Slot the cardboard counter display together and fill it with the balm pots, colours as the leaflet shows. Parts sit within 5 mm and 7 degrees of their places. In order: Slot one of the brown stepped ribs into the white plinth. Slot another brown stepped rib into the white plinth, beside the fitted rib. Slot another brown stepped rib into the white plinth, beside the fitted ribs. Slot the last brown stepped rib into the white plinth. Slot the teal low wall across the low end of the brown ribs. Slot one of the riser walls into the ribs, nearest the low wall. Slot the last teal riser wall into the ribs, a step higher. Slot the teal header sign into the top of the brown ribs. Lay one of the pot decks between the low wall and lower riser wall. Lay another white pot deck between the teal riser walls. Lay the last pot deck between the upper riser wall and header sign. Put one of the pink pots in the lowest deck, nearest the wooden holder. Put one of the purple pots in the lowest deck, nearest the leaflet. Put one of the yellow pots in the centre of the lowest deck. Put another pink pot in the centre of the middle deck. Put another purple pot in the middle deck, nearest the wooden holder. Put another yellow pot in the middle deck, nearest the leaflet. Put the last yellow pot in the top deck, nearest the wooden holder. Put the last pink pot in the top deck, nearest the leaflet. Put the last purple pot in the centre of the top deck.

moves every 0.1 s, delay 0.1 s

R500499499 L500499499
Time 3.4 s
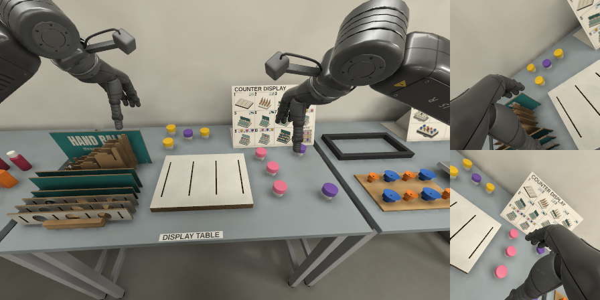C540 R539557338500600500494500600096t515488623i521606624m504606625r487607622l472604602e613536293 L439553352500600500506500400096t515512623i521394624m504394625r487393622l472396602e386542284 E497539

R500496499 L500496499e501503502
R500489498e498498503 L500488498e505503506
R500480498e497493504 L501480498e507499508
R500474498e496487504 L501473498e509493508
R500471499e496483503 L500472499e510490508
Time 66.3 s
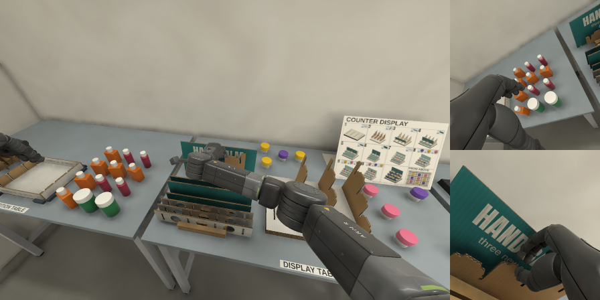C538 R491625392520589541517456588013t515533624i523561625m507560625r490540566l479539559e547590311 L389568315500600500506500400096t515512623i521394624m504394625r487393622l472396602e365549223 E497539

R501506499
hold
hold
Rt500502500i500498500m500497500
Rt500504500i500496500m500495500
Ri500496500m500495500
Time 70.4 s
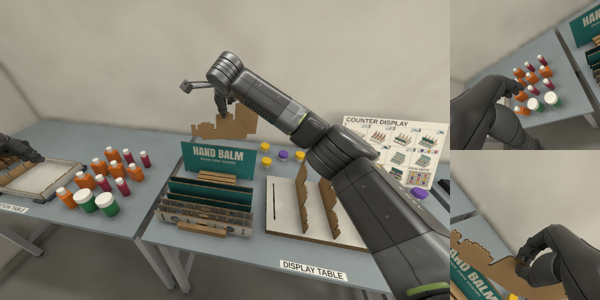C538 R502569393511597520484481597000t516537625i524553625m507553625r490542556l478542551e561556319 L389568315500600500506500400096t515512623i521394624m504394625r487393622l472396602e365549223 E497539

R539493490498476499500e548503492
R540500487498476499500e547509489
R541509483498476499500e547516485
R542517480499476499500e548519481
R541526476499476499500e547522477
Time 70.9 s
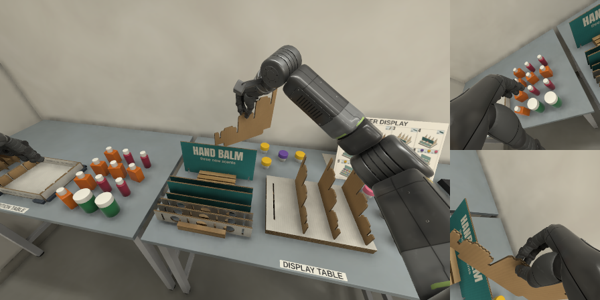C538 R521568388504598521445485582000t516537625i524553625m507553625r490542556l478542551e584560315 L389568315500600500506500400096t515512623i521394624m504394625r487393622l472396602e364549222 E497539

R540533473499476500500e545525473
R538540471499477500500e541527470
R536545470499478500500
R532549470499479500500
R529551470499480501500t501516494i498495498m499494497r500501500
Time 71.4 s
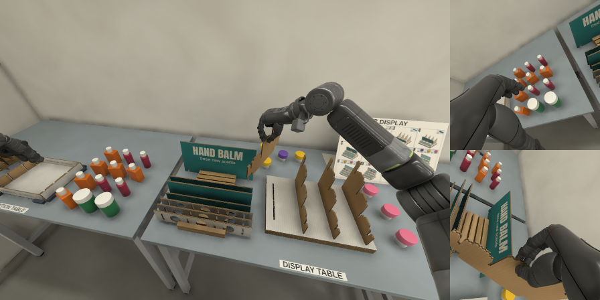C538 R539587374497598521417486554000t516537625i524553625m507553625r490542556l478542551e607572300 L389568315500600500506500400096t515512623i521394624m504394625r487393622l472396602e364549222 E497539

R526552472499481501500
R523553474499482501500
R518547478500483501500
R513541483500485501500
R508532489500488501500
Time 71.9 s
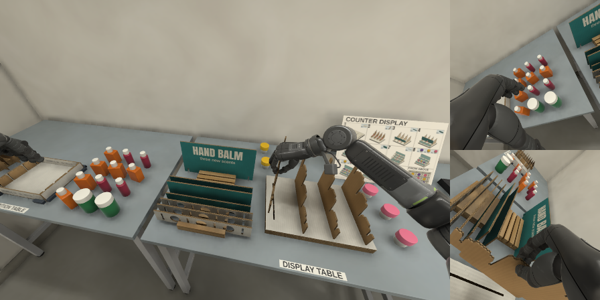C538 R550613361489598519404484525000t516538624i523554625m507553625r490543556l478542551e617583285 L389567315500600500506500400096t515512623i521394624m504394625r487393622l472396602e364549223 E497539

R504524494499491501500
R502513497
R501505499500498500500
hold
hold
